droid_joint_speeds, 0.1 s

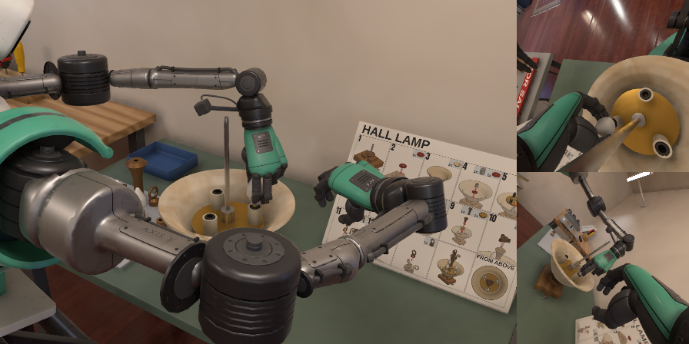R joints 83 83 -82 86 160 -69 -108, 490 -340 992, 34 47 -81, 0 87 50, 28, tips 15 25 124, 24 68 125, 6 69 125, -10 40 66, -21 39 60. L joints 93 -4 -84 53 94 -81 -63, 528 -114 923, 23 28 -93, 42 83 35, 30, tips 16 -25 124, 24 -70 126, 6 -71 126, -10 -41 57, -21 -40 52. Torso joints 236. Base. Camera -200 -813 1504, 64 61 -47, 69 -72 1

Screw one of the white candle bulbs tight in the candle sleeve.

[0.00, 0.00, 0.00, 0.00, 0.00, 0.00, -0.01, 0.70, 0.000, 0.000, 0.000, 0.000, 0.000, 0.000, 0.000, 0.000, 0.000, 0.000, 0.000, 0.000, 0.000, 0.000, 0.000, 0.17, -0.15, -0.35, 0.01, 0.12, -0.28, -1.81, 0.84, 0.000, 0.000, 0.000, 0.000, 0.000, 0.000, 0.000, 0.000, 0.000, 0.000, 0.000, 0.000, 0.000, 0.000, 0.000, 0.002, 0.000, 0.000, 0.00]
